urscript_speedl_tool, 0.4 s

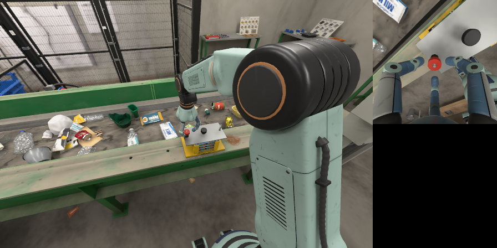R 2 491 446, -1 100 -1, 58 0 -81, 50, tips 0 -33 147, 29 17 146, -29 16 147. Base. Camera 639, 0 71 70, 100 0 0

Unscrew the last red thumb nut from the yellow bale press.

speedl(in_tool([0.000, 0.000, 0.038, 0.00, 0.00, 0.01]), a=5)
rq_move(163)
set_thumb([0.000, 0.000, 0.000])
set_index([0.000, 0.000, 0.000])
set_middle([0.000, 0.000, 0.000])
set_base([0.000, 0.000, 0.000])
